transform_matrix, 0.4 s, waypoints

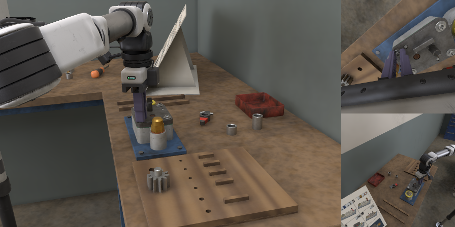R 509 -41 78, 0 0 -100, 40 92 0, 10. Base. Camera 400 -822 383, 21 91 -36, 97 -24 -3
matrix: -0.917 0.399 -0.001 0.509 0.399 0.917 0.003 -0.041 0.002 0.002 -1.000 0.078; gripper: 0.010
base: 0.000 0.000 0.000

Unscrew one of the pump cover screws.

matrix: -0.992 0.127 0.000 0.509 0.127 0.992 0.004 -0.041 0.000 0.004 -1.000 0.078; gripper: 0.000
